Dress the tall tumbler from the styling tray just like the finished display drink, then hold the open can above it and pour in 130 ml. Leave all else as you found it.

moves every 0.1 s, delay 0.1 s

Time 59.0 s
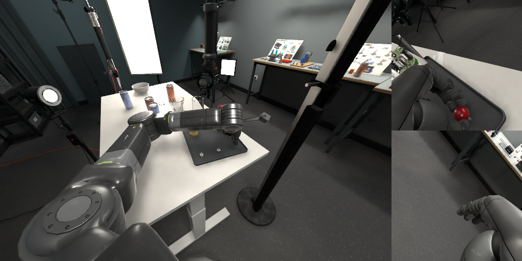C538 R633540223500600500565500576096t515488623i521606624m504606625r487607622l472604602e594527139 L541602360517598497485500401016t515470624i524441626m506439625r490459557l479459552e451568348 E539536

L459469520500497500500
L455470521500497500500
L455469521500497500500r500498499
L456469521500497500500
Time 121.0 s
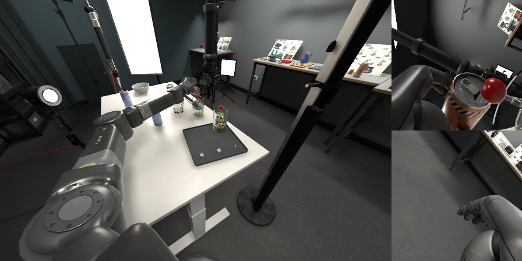C538 R633540223500600500565500576096t515488623i521606624m504606625r487607622l472604602e594528139 L492576454500558582444568453042t515484624i524428625m507425625r490458556l478459551e427565343 E539536

hold
hold
hold
hold
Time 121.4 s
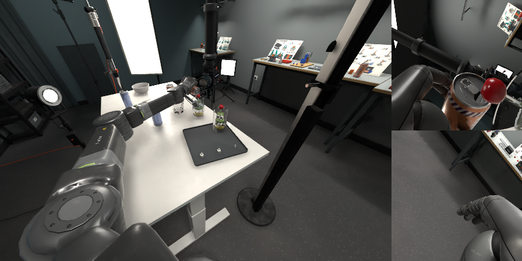C538 R633540223500600500565500576096t515488623i521606624m504606625r487607622l472604602e594528139 L492576454500558582444568453042t515484624i524428625m507425625r490458556l478459551e427565343 E539536

hold
Lt503473494m499513496
hold
hold
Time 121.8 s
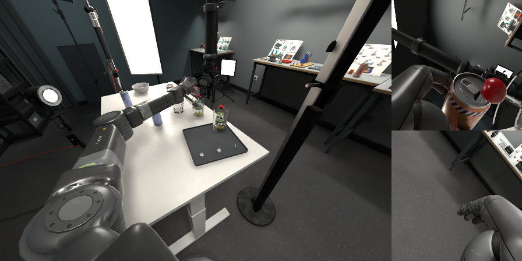C538 R633540223500600500565500576096t515488623i521606624m504606625r487607622l472604602e594528139 L492576454500558582444568453042t515484624i524428625m506425625r490458556l478459551e427565343 E539536

hold
hold
hold
hold
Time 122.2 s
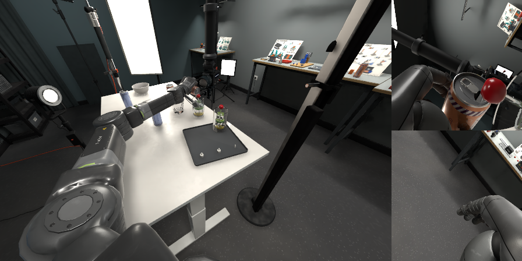C538 R633540223500600500565500576096t515488623i521606624m504606625r487607622l472604602e594528139 L492576454500558582444568453042t515484624i524428625m506425625r490458556l478459551e427565343 E539536

hold
hold
hold
hold
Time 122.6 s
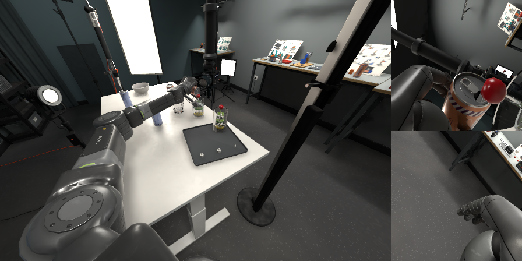C538 R633540223500600500565500576096t515488623i521606624m504606625r487607622l472604602e594528139 L492576454500558582444568453042t515484624i524428625m506425625r490458556l478459551e427565343 E539536

hold
hold
hold
hold
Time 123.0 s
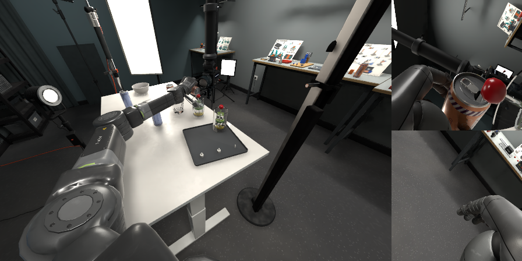C538 R633540223500600500565500576096t515488623i521606624m504606625r487607622l472604602e594528139 L492576454500558582444568453042t515484624i524428625m506425625r490458556l478459551e427565343 E539536

hold
hold
hold
hold
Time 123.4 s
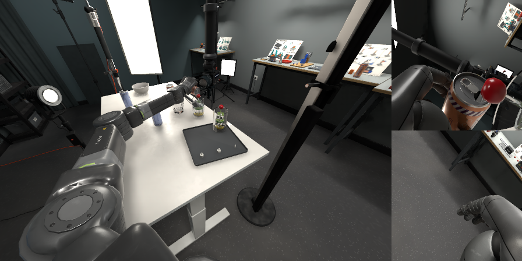C538 R633540223500600500565500576096t515488623i521606624m504606625r487607622l472604602e594528139 L492576454500558582444568453042t515484624i524428625m506425625r490458556l478459551e427565343 E539536

hold
hold
hold
hold
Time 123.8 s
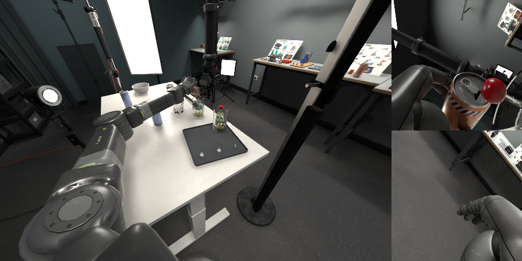C538 R633540223500600500565500576096t515488623i521606624m504606625r487607622l472604602e594528139 L492576454500558582444568453042t515484624i524428625m506425625r490458556l478459551e427565343 E539536

hold
L499501501495500495500
L498504502489499490500
L497505503485499487500
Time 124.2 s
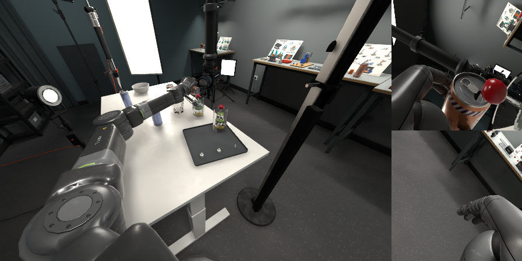C538 R633540223500600500565500576096t515488623i521606624m504606625r487607622l472604602e594528139 L492577454503561579447568449042t515484624i524428625m506425625r490458556l478459551e427565343 E539536

L498505502485500487500e502484502
L498504502485500487500
L498504501485500488500
L499504501485500488500
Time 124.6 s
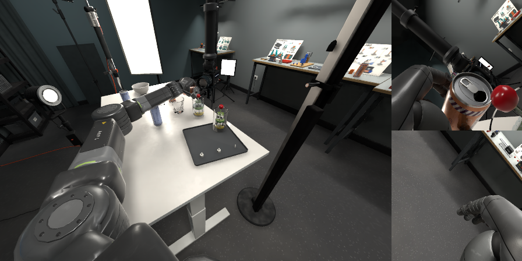C538 R633540223500600500565500576096t515488623i521606624m504606625r487607622l472604602e594527139 L491580454515575564459564435042t515484624i524428625m506425625r490458556l478459551e428559344 E539536

L499503501485500488500
L499498502486499487500
L498489505487498487500
L496473513489496487500
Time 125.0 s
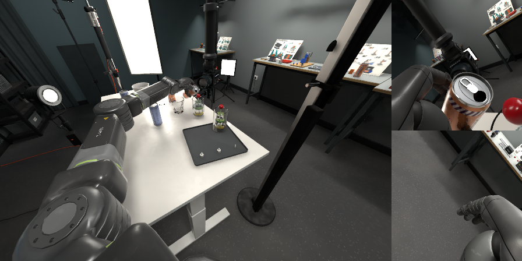C538 R633540223500600500565500576096t515488623i521606624m504606625r487607622l472604602e594527139 L491581455528583548469555422042t515484624i524428625m506425625r490458556l478459551e431555345 E539536

L493458519491494487500
L487454519492493487500
L480461513493492487500
L470473505493492487500
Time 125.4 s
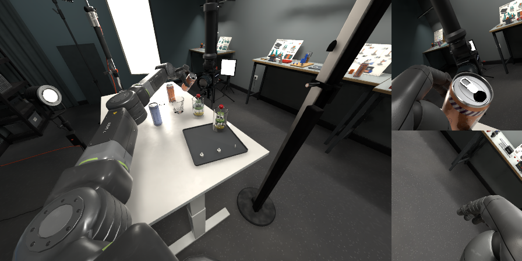C538 R633540223500600500565500576096t515488623i521606624m504606625r487607622l472604602e594527139 L488566461540583539485548413042t515484624i524428625m506425625r490458556l478459551e442551348 E539536

L459483498493492487500
L448491491493492487500
L445497486493492488500
L444500484493492488500e452503485
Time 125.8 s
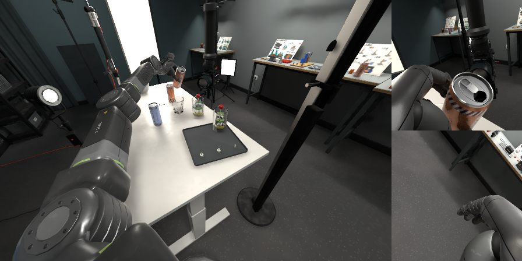C538 R633540223500600500565500576096t515488623i521606624m504606625r487607622l472604602e594527139 L471560460550579536503540408042t515484624i524428625m506425625r490458556l478459551e437548346 E539536

L446501484493492487500e458503483
L449505482493492487500e459505481
L454511481493493487500
L458520479492493487500
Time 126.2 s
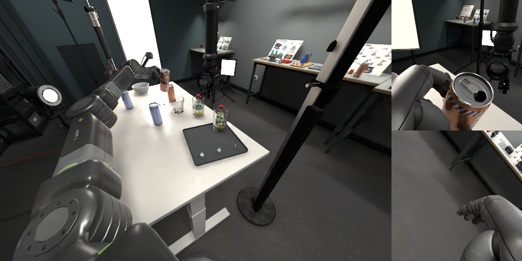C538 R633540223500600500565500576096t515488623i521606624m504606625r487607622l472604602e595527139 L450561454560573534520528406042t515484624i524428625m506425625r490458556l478459551e419550340 E539536

L463527477492493487500
L468534475492493487500
L472538474493493488500
L475541474493493488500
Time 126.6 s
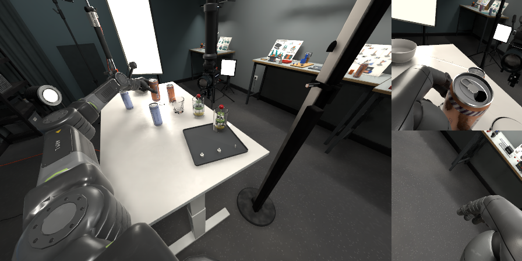C538 R633540223500600500565500576096t515488623i521606624m504606625r487607622l472604602e595528139 L435573445569564533534512407042t515484624i524428625m506425625r490458556l478459551e404555330 E539536

L478542476494494489500
L486541484495496492500
L493538492
L499527499
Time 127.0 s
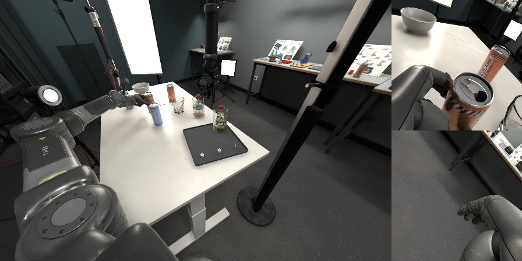C538 R633540223500600500565500576096t515488623i521606624m504606625r487607622l472604602e595528139 L428590437574557534541500409042t515484624i524428625m506425625r490458556l478459551e395555321 E539536

L500515501
L501506500
hold
hold
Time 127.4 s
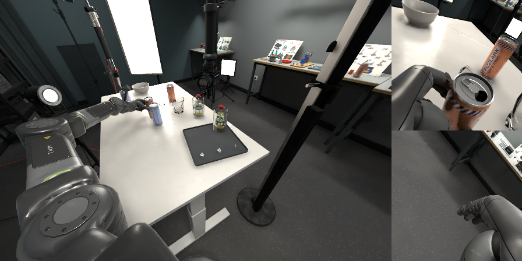C538 R633540223500600500565500576096t515488623i521606624m504606625r487607622l472604602e595528139 L427596437574558534541500409042t515484624i524428625m506425625r490458556l478459551e395556322 E539536

hold
hold
hold
Lt501480496i499509499m500510498
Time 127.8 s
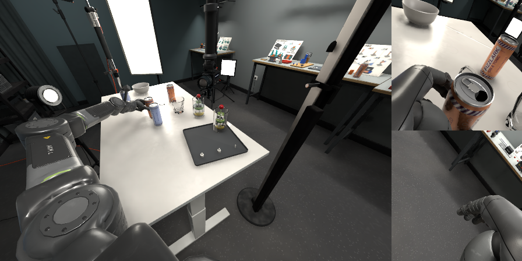C538 R633540223500600500565500576096t515488623i521606624m504606625r487607622l472604602e595528139 L427596437574558534541500409042t515484624i524428625m506425625r490458556l478459551e395556322 E539536

Lt500493499i500503499m500503499
Lt500501500i500499500m500499500
Lt500501500m500499500
Lt500501500i500499500m500499500
